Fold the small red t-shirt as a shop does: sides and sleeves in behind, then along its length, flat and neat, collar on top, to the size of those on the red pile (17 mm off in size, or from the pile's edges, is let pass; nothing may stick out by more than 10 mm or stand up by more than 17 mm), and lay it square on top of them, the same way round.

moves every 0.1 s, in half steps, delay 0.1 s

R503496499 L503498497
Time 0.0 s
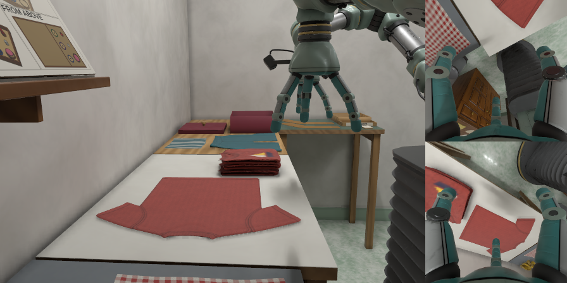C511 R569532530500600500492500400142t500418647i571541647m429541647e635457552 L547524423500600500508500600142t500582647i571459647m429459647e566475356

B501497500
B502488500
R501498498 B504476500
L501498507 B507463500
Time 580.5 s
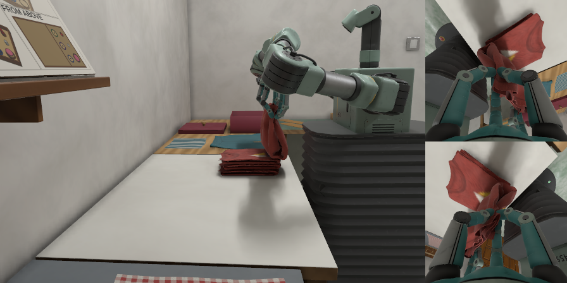C511 R553537593491599486600508495003t500489644i506504642m492507644e558496668 L552537555492599514400492503003t500510644i508496643m492494644e546501481

R471518502500498491500 L471520500500500491500
R471518500500498491500 L471518500499502493500
R473516501500498491500 L474516499500500491500
R476514500500498491500 L476514500499502493500
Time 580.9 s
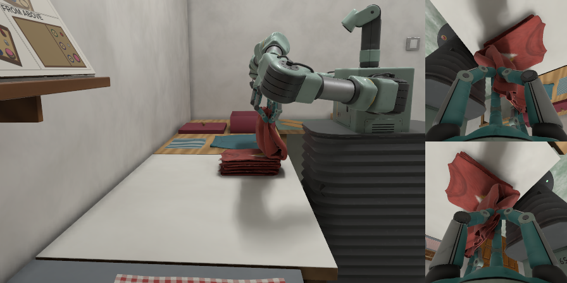C511 R548540593496599486600503496003t500489644i506504642m492507644e557500668 L547541555497599514400497503003t500510644i508496643m492494644e544506481

R478512501 L478512501499500493500
R480512500501500494500 L480512500501502494500
R482510501500500496500e492526494 L482510501501500494500
R487508501500500496500 L487508501
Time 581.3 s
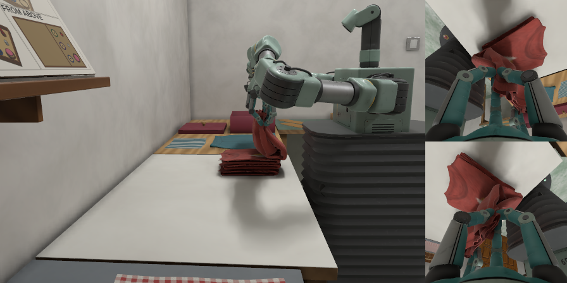C511 R544543593501599486600499496003t500489644i506504642m492507644e555504667 L543543555502599514400502504003t500510644i508496643m492494644e544510482

R491506500 L491504500499500497500
hold
hold
hold
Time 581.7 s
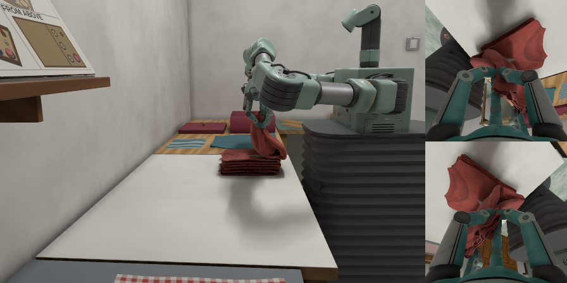C511 R543544593503599486600497497003t500489644i506504642m492507644e555506667 L541544555504599514400503504003t500510644i508496643m492494644e544511482

hold
hold
R501498498 L500498500
L499498502
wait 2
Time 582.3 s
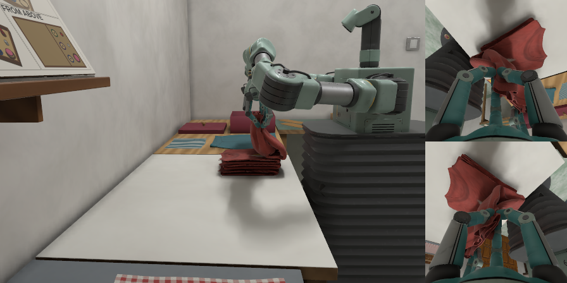C511 R542544593503599486600497497003t500489644i506504642m492507644e555506667 L541544555504599514400503504003t500510644i508496643m492494644e543511482

hold
R497500501499500497500 L500502500501500498500
R495504502500500496500 L496504500502502496500
R488508503499498493500 L489510500501502494500
R484512502499498493500 L485512500501502494500
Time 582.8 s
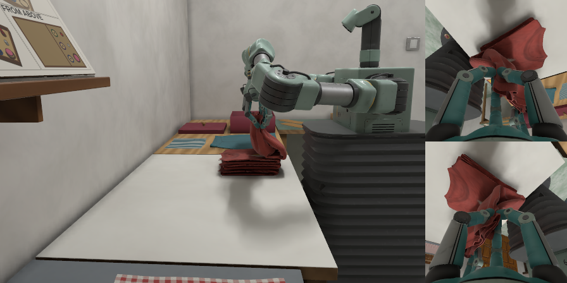C511 R542545593504599486600496497003t500489644i506504642m492507644e554506667 L540545555505599514400504505003t500510644i508496643m492494644e543512482

R482516501499498493500 L482516501500500491500
R479520502500500491500 L480520500500500491500
R478522501500500491500 L478522499500500491500
R476524500500498491500 L476524500500502491500
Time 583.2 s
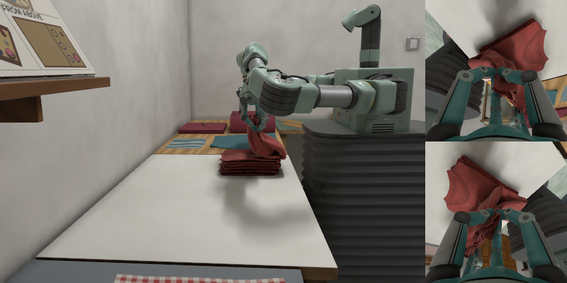C511 R538548594509599486600490497003t500489644i506504642m492507644e554510666 L537548555510599514401510505003t500510644i508496643m492494644e543515483

R474526499500498491500 L474526499500502491500
R474526499500498489500 L473528501500502489500
R473528501500498489500 L471528500500502489500
R473528501500498489500 L471530500499502488500
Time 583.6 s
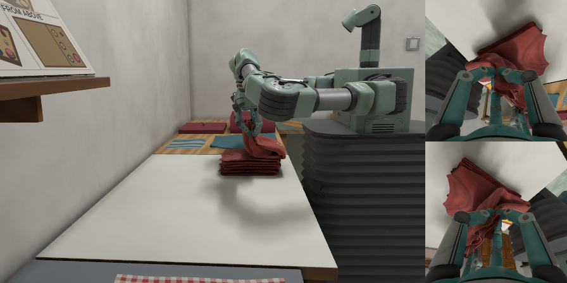C511 R535552593514598486599486498003t500489644i506504642m492507644e553513665 L533552555515598514401514506003t500510644i508496643m492494644e542518484

R473530501499498487500 L471530500499502488500e494532519
R474530499499498487500 L473530501499502487500e495532522
R474530499499498487500 L476530500499502487500e495530522
R474528499499498487500 L476528500499502487500e495520522
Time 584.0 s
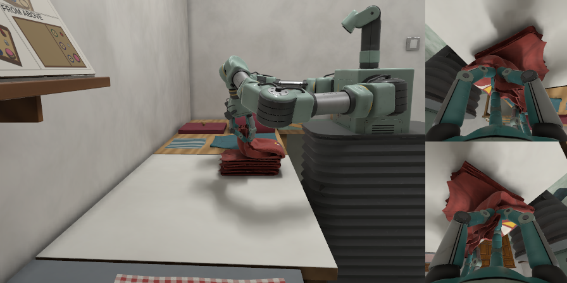C511 R530557594521597486598479499003t500489644i506504642m492507644e551517662 L529557555522597513403521507003t500510644i508496643m492494644e542522486

R478528501499498487500 L478528499499502487500e494508517
R480528500499498487500 L480528500499502487500
R482524501499498488500 L480522500500502489500
R483520499499500488500 L483518499500502489500
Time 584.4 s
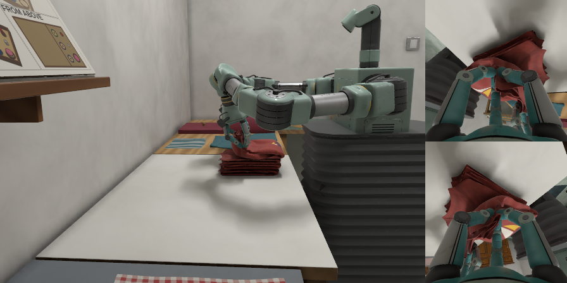C511 R526562594529595486596471501003t500489644i506504642m492507644e549520658 L525562555530595512405529508003t500510644i508496643m492494644e541525489

R485516500500500491500 L485516500500500491500
R489516500501500494500 L489516500499500493500
R494510499500498496500 L494510499500500496500
hold
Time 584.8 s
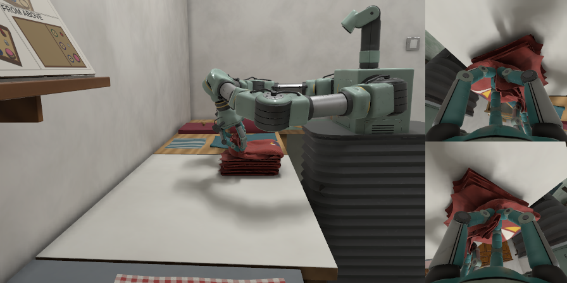C511 R524564594533593486594467501003t500489644i506504642m492507644e549522656 L523565555534593512406533508003t500510644i508496643m492494644e540526491

R500500500 L500500500
R502498501500500500500 L502498501
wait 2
R500498500501500498500 L500498500499500497500
R498498499500500496500 L497498501500502496500
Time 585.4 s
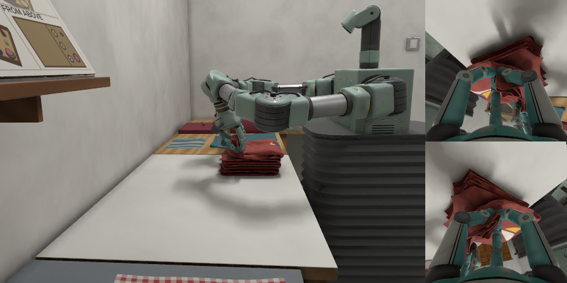C511 R524565594534593486594466501003t500489644i506504642m492507644e548522656 L523565555535593512406534508003t500510644i508496643m492494644e540526491

R494498499499500493500 L495498502499502493500
R491500500498500490500 L493500501500502491500
R491500500498500490500 L492502503500502489500
R491502500497498488500 L492504503501502487500
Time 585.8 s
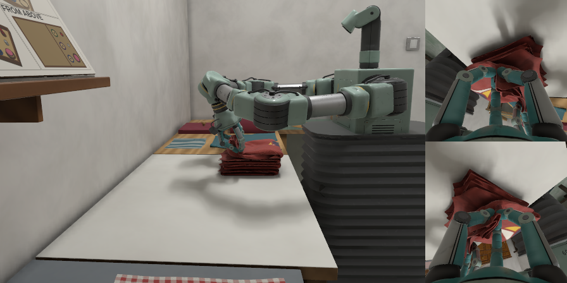C511 R523565594538591485592462502003t500489644i506504642m492507644e548522654 L521565556539591511408538509003t500510644i508496643m492494644e540525493

R491504500497498488500 L492504503504502486500
R493506501497498488500 L493506501504502486500t500483490
R494508499496498489500 L495508502504502486500e496486518
R496508500497498492500 L495510502502502490500e494468517
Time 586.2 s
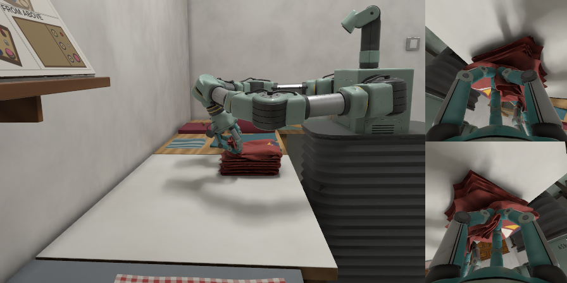C511 R521566594544588484590456503003t500489644i506504642m492507644e547522651 L520567556546588513411545511003t500510644i508496643m492494644e539525496

L497506501501500494500e493466515
R499502502499500497500e496492489 Le496476509
Re497494492
L501498498
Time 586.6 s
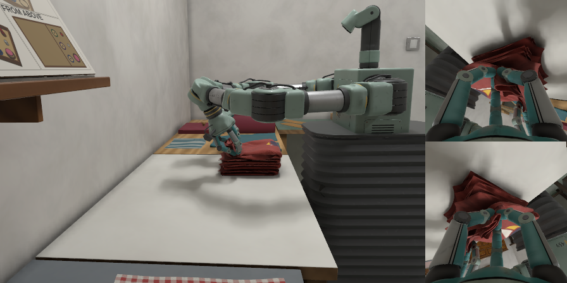C511 R521567594546587483588454504003t500489644i506504642m492507644e547523650 L520568556548587513413547511003t500510644i508496643m492494644e539521497

hold
hold
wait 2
R502498501499500502500t500513493i485491489m517488487 L503496499501500503500t500487492i483510488m518512487
R502498501500500504500t500500498i498499497m504495495 L501496498502500505500t500500498i497502497m504504496
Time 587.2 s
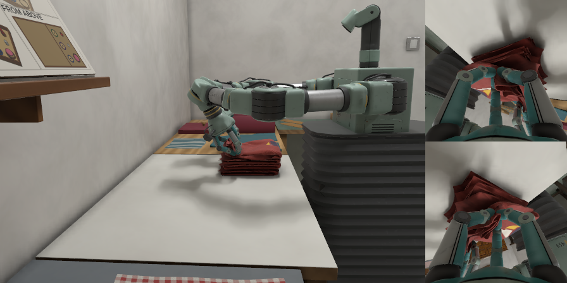C511 R521567594546587483588454504003t500489644i506504642m492507644e547522650 L519568556548587513413547511003t500510644i508496643m492494644e539521497

Rt500485502i515508503m487505502 Lt500515502i513492503m488494502
Rt500480503i521511504m481508503 Lt500520503i519489504m482490503
Rt500480503i521512505m480510504 Lt500520503i521487504m480489503
Rt500490501i512507502m488506502 Lt500511501i512493501m488494501
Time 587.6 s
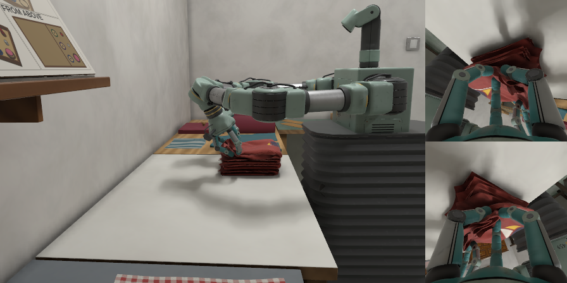C511 R520567594545588483589455504032t500474646i520511645m480512646e547522651 L519567556546587514412545512032t500526646i520489646m480488646e539521496

Rt500498500i504503500m496502500 Lt500504500i504498500m496498500
Ri501500500
Rm501500500
Lt500496499i495503499m505503499
Lt500493498i491505497m509505497
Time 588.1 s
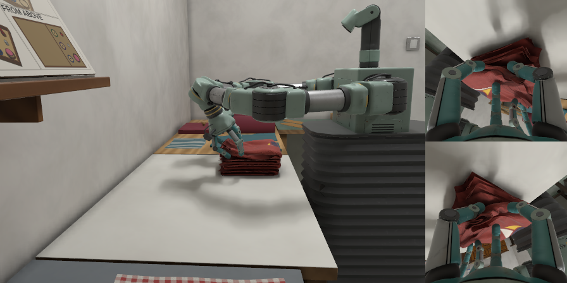C511 R520567594545588483589455504047t500469646i527515646m473516646e547522651 L519567556546588514412545512046t500531646i527485646m473484646e539521496

Lt500492498i491505497m509505497
Lt500496500i495503499m505503499
Li500500501m500500501
hold
hold
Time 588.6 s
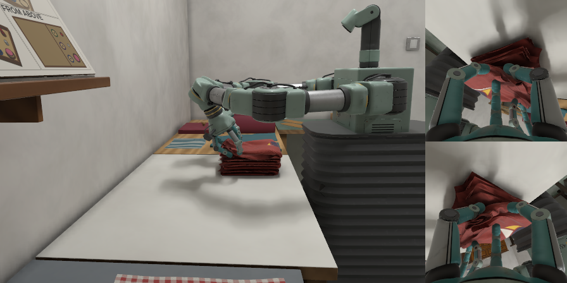C511 R520567594545588483589455504046t500469647i527515646m473516647e547522651 L519567556546588514412545512031t500524646i520488645m480488645e539521496

Rt500500501 Lt500500501i501499501m499499501
Lt500501501i502499501m498499501
R502498501t500497501i502502500m497501500
R497496501499500502500t500496500 L498494499501498503500t500503501i503498501m497498501
R493496501498500504500m498501500 L492492499500498504500t500506501i506497501m494497501
R486492502498502505500t500496500 L486490498499498506500t500509500i508496501m492496501
R484492502499502506500 L483488499499498508500i506496500
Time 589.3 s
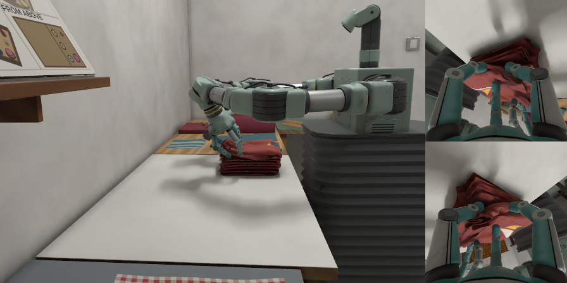C511 R519567594544588483590456504052t500466647i529517646m471517647e547522651 L518567556545588514411544511043t500530647i526485647m474485647e539520496

R481490503499502506500 L480488500500498509500
R479488502500502509500t500501500 L478488499500498509500
R477488503500502509500 L477490498500498509500
R477488503501502512500 L477490498500498511500
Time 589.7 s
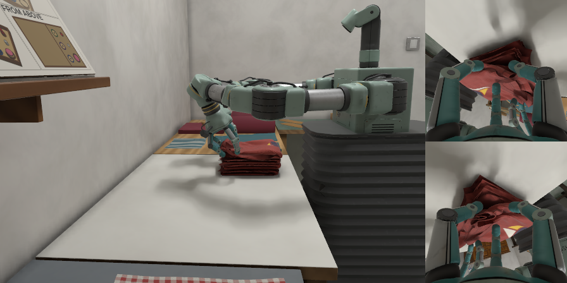C511 R516566594540590482592460503052t500465647i529517647m471517647e546521650 L514566556541590514409540510051t500534646i529483646m471484647e539519496

R477492503501502512500 L477490498499498513500
R477492503502502514500 L477490498500498515500
R477492503502502516500 L477492498500498515500
R475492502502502516500 L476492500500498515500
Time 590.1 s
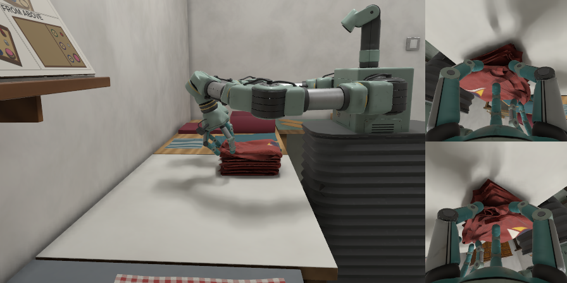C511 R512565595534592482594466502052t500466647i529517647m471517647e546520649 L510565556534593514406533509052t500534646i529483646m471484647e539519497

R476492505502502516500 L477494498500498515500
R476494505503502517500 L476492500499498517500
R479492504503502517500 L477492498499498517500
R479490502502504516500 L479490497499496517500
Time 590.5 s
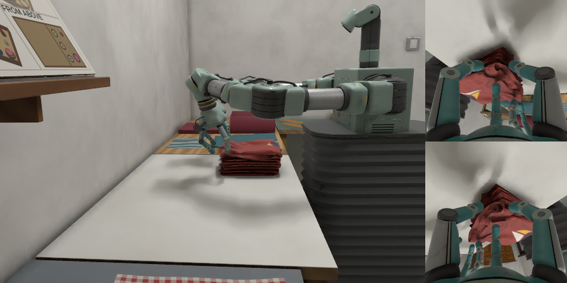C511 R507564596526595483597474501052t500466647i529517647m471517647e546520649 L506564555527595514404526508052t500534646i529483646m471484647e539519497

R481488503502504514500 L482488496500496515500
R483484503501502513500 L484484497499498513500
R485480504501502512500 L485480495499498513500
R487474505501502512500 L485474495500498511500
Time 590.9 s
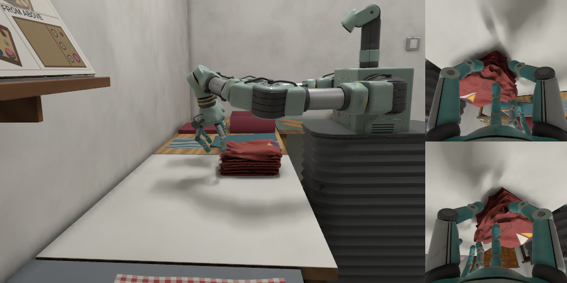C511 R504563596519597484598480499052t500466647i529517647m471517647e546520650 L503563555520597514402519506052t500534646i529483646m471484647e539518496

R488470508502502510500 L486470496500498511500
R489466506502502510500 L489466495499498508500
R490464507502500510500 L491464496499500508500
R490464507 L492464494499500508500
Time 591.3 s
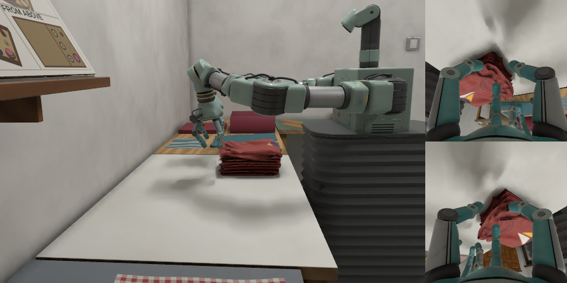C511 R502559597514598484599486498052t500466647i529517647m471517647e547518650 L500559554515598514401514505052t500534646i529483646m471483647e539516496

R495466506501500507500 L494466495499500508500
R495468506501502507500 L494468495499498508500
R498470505 L495470496499498506500
R498474505502502505500 L497472497
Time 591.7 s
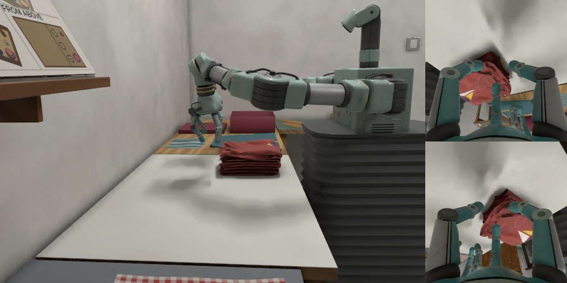C511 R500554598510598485599489498052t500466647i529517647m471517647e547514650 L499554554511598513401510505052t500534646i529483646m471484647e539513496

R498480504 L499480497500500504500
hold
hold
L503496499500500500500
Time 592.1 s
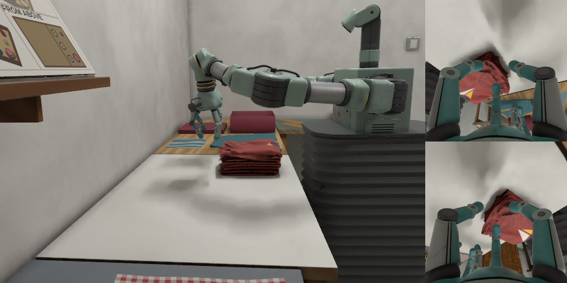C511 R500552598508599486600491497052t500466647i529517647m471517647e547512650 L498551553509599513400508505052t500534646i529483646m471484647e540511495

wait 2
R508500497499504502500t500505500i497498500m504498500 L508500501500496500500t500496500i497502500m504502500
R512502497497508501500t500512500i490494500m511494500 L512502503500492500500t500488500i490506500m511506500
R516506494497514501500t500512500i490494500 L515506505500486500500
R520508494498518499500t500504499i496497499m505497499 L518508504501482498500t500497499i496503499m505503498
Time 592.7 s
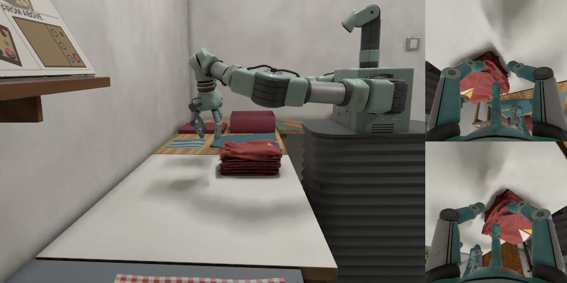C511 R500552598508599486600492496044t500471647i527515647m474515647e547512651 L498551553509599514400508503044t500530646i526485647m474485647e540511495

R522510490498522499500t500511496i487492494m513492494 L522510505503478499500t500490496i487508494m514508493
R525512489498524499500t500503499i497498499m503498499 L524512506503476499500t500498500i497502499m503502499
R527514488498526499500t500509497i490494496m510494496 L527514508503474499500t500491497i489506496m511506496
R529514489498528499500t500496502i504502503m495503503 L527514508503472499500t500487495i485509492m515509492
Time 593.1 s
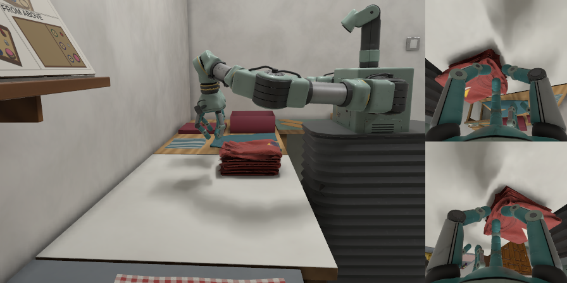C511 R503554597506598483598491484019t500482645i515509644m486508644e548514655 L501553554507599515401509491019t500519645i515491644m486492644e540512491

R532514488498530499500 L529514509503470499500t500500501i501500501m499499501
R530516487497530501500 L529514509503470499500t500507504i509495505m490494505
R530516487497530501500i502502501 L531514509503470499500
R530516487496530500500 L529514509502470496500
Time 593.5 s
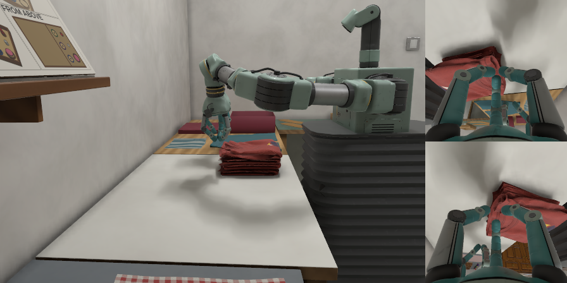C511 R507556595504598482595491471025t500479646i518510646m482510646e549515657 L505556556506598517403509478013t500516645i512494643m489494643e541513489

R530514487496530498500 L529514509502470496500
R529512489496528498500 L527514508502472496500
R526512490498526499500 L525512507503474499500
R524510491497522501500 L524510506503478499500
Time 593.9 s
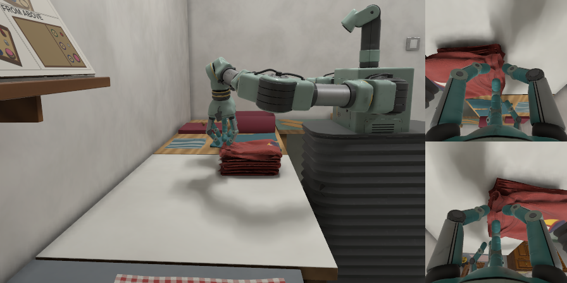C511 R511559593501598480589490455027t500478646i518511646m481511647e551516661 L509559557504598519408511462026t500521647i518490646m482490646e542514486

R521510492498520499500 L522508505503480499500
R518508493498516499500 L517506506500484500500
L512504503500490500500
R508502497500506500500
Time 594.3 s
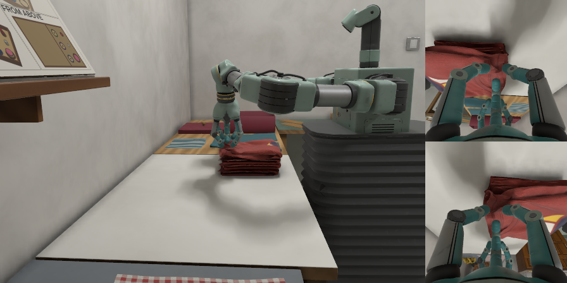C511 R514561591499598479583489446027t500478646i518511646m481511647e551517663 L512560558502598520413512452026t500521647i518490646m482490646e543514484

hold
hold
R503496499
hold
hold
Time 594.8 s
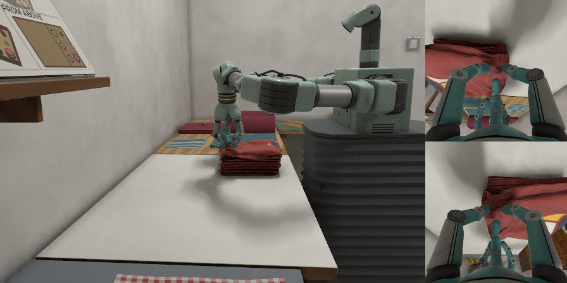C511 R515561591498598479582489444027t500478646i518511646m481511647e551517663 L512561558502598521414512451026t500521647i518490646m482490646e543514484

hold
R502500501 L502500501
R500504500 L504504502500498500500
R500508500 L504510502
R501510498 L505514502
R503512497 L505516502
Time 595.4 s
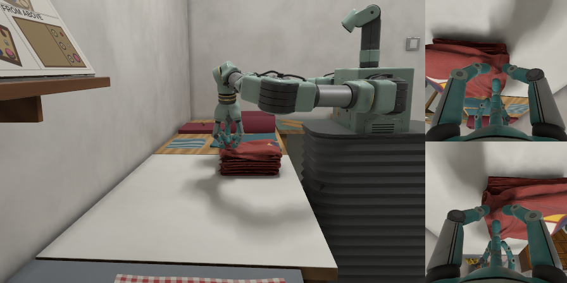C511 R514562591498598479582490444027t500478646i518511646m481511647e551517663 L512561558502598521414512451026t500521647i518490646m482490646e543514484

R505514498 L505516502
R505516498 L504516502
R504514500 L504514502
R503512499 L504514502
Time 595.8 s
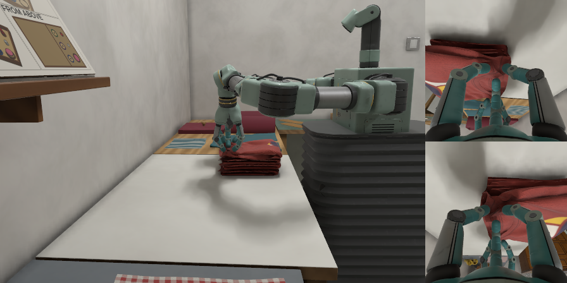C511 R515564591498598479582489444027t500478646i518511646m481511647e551519663 L513564559502598520414512450026t500521647i518490646m482490646e542516484

R503510499 L505510502
hold
L504502500
hold
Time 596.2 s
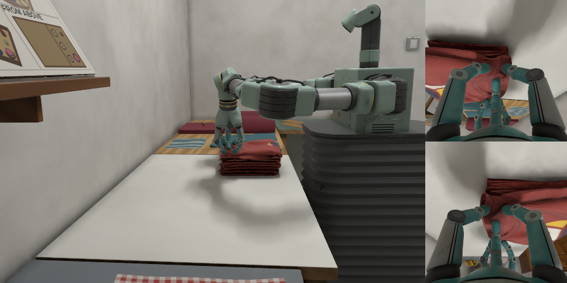C511 R515566591498598479582490444027t500478646i518511646m481511647e551521663 L513566559502598521414512450026t500521647i518490646m482490646e542518484

hold
hold
R503498499t500504500i497498500m504498500 L500498500t500495500i497502500m503502500
R503498499500502500500t500505500i496498500 L500498500501502503500i496502500m504502500
Rm505498500 Lt500495500i496502500
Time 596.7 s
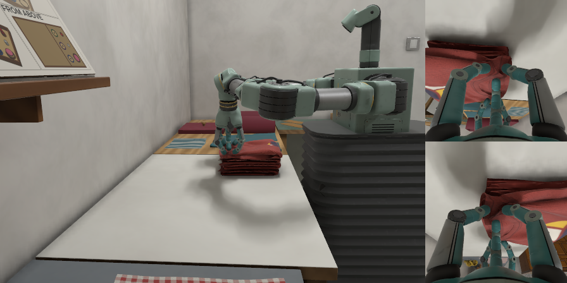C511 R515567591498598479582490444024t500480646i517510646m483510647e551521663 L513567559502598521414512450023t500519647i517490646m483490646e542518484

Rt500505500i496498500m505497500 Lt500495500i496502500m504502500
Rt500505500i496498500m505497500 L503498499500500500500t500495500i496502500m504502500
Rt500505500i496497500m505497500 Lt500495500i496502500m504502500
Rt500505500i496497500m505497500 Lt500495500i496502500m504502500
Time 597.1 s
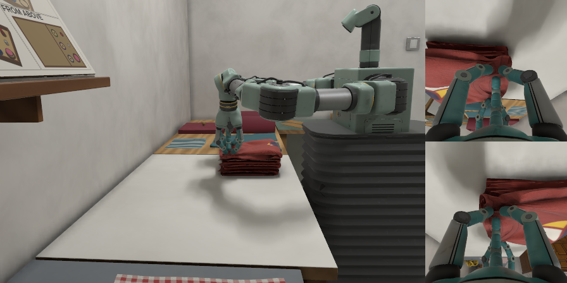C511 R515567591498598479582489444011t500487646i512507647m489507647e551521663 L513567559501598521414512451011t500512647i512493647m488493647e543518484

Rt500505500i496497500m505497500 Lt500495500i495503500m504503500
Rt500505500i496497500m505497500 Lt500494500i495503500m504503500
Rt500505500i495497500m505497499 Lt500494500i495503500m505503500
Rt500505500i495497500m506497500 Lt500494499i495503499m505503499
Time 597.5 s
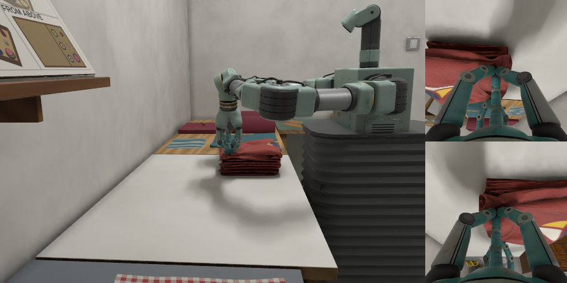C511 R515567591498598479582489444002t500492647i509505647m493504648e551521663 L513567559502598521414512451003t500507648i508496647m490494648e543518484

Rt500506499i494497499m506496499 Lt500493499i494503499m507504499
Rt500507499i493496499 Li494503499m503503498
Rt500508498i492495498 Li494503499
Rt500509496i489493494m511493494 Lt500490495i491506495m511508494
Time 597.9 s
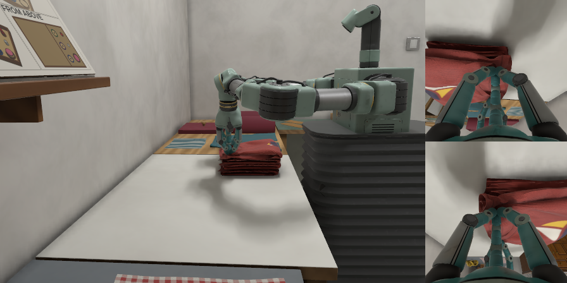C511 R515567591498598479582489444000t500493649i508505650m495504649e551521663 L513567559501598521414512451001t500506649i506496649m491493649e543518484

Rt500518489i478487484m522487485 Lt500482489i481512486m521514486
Rt500525483i470482474m530481474 Lt500474483i472517476m530519477
Rt500527482i469482473m533480471 Lt500473482i472519474m530519475
hold
Rt500526483
Lm529517476
R500496500 L500496500
R499494502502500501500 L497492501
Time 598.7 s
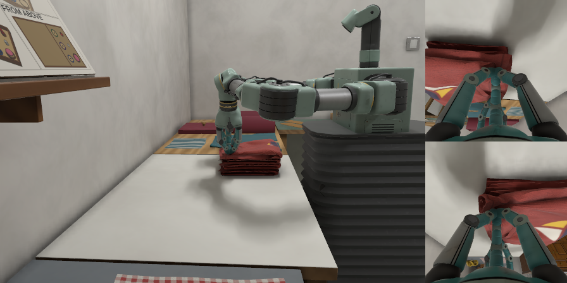C511 R515567591498598479582489444000t500495648i506504648m496504649e551521663 L513567559502598521414512451000t500504648i504495648m494496647e543518484

R497492501 L496490500
R495490502 L496488500
R495490502 L496488500
R495488502m532480472 L496488500
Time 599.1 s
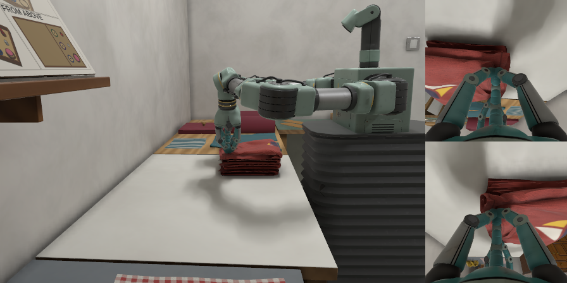C511 R514566591498598480582490444000t500495648i506504648m496504649e551520662 L512566559502598521414512451000t500504648i504495648m494496647e542518484

R496488500 L496490500
R496490500 L496492500
hold
L500494500t500500499i499503499m502502500
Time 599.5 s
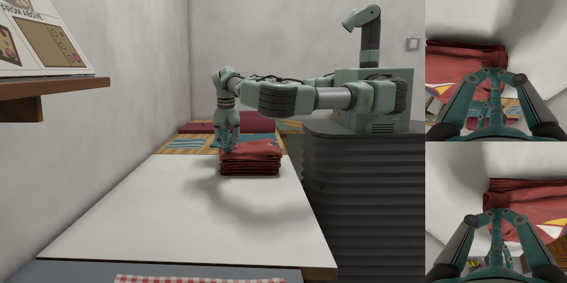C511 R513565591498598480582490444000t500495648i506504648m496504649e551519662 L511565559501598521414512451000t500504648i504495648m494496647e542517485

R502496501
Lt500499498m502502499
hold
Li496503498m504502498
Lt500495497i495503497m505503497
hold
Li495504497m506503497
